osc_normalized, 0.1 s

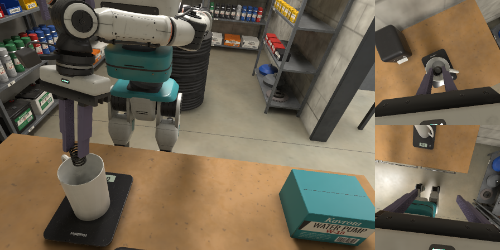R 303 -137 403, 0 0 -100, 0 -100 0, 128. L 654 17 229, 26 -8 -96, -28 -96 0, 28. Camera 995 263 589, -79 -2 -61, -9 99 8

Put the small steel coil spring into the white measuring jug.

[0.000, 0.000, 0.000, 0.000, 0.000, 0.000, -1.00, 0.005, -0.003, -0.068, 0.000, 0.000, 0.000, 0.71]
